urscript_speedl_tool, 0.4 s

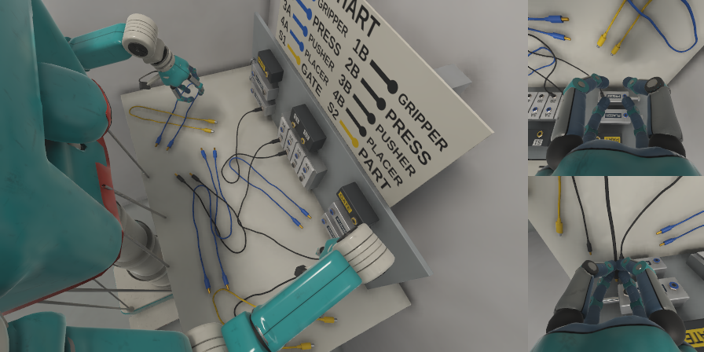R 209 619 115, 9 99 12, 45 -15 88, 7, tips 0 -7 122, 8 0 123, 0 14 124, -12 0 125. L -159 603 598, 40 90 17, -87 31 39, 31, tips 0 22 123, 22 0 123, 0 -22 123, -22 0 123. Base. Camera 764, 8 88 47, 100 -9 0

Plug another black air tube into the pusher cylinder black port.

speedl(in_tool([0.035, 0.013, -0.024, 0.12, -0.12, -0.12]), a=5) # right
rq_move(255) # right
set_thumb([0.000, 0.000, 0.000]) # right
set_index([0.000, 0.000, 0.000]) # right
set_middle([0.000, 0.000, 0.000]) # right
set_ring([0.000, 0.000, 0.000]) # right
speedl(in_tool([0.000, 0.000, 0.000, 0.00, 0.00, 0.00]), a=5) # left
rq_move(192) # left
set_thumb([0.000, 0.000, 0.000]) # left
set_index([0.000, 0.000, 0.000]) # left
set_middle([0.000, 0.000, 0.000]) # left
set_ring([0.000, 0.000, 0.000]) # left
set_base([0.000, 0.000, 0.000])
